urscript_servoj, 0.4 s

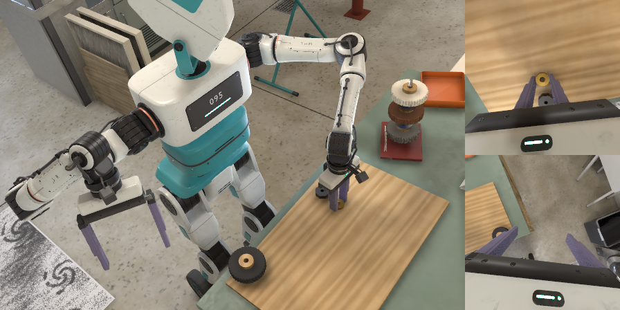R joints 143 81 -100 113 98 -115 54, 367 -443 340, 31 -14 -94, -42 -91 0, 128. L joints 97 29 -111 93 95 -72 62, 480 130 27, 0 0 -100, 0 -100 0, 35. Torso joints 384. Camera 982 -548 1166, -57 39 -72, 68 72 -15
servoj([2.5042, 1.4164, -1.7390, 1.9639, 1.7042, -2.0139, 0.9469]) # right
rq_move(0) # right
servoj([1.6920, 0.5024, -1.9344, 1.6232, 1.6658, -1.2621, 1.0853]) # left
rq_move(186) # left
set_torso([0.384])

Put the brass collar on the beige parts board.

servoj([1.6908, 0.5023, -1.9345, 1.6232, 1.6641, -1.2610, 1.0861]) # left
rq_move(152) # left
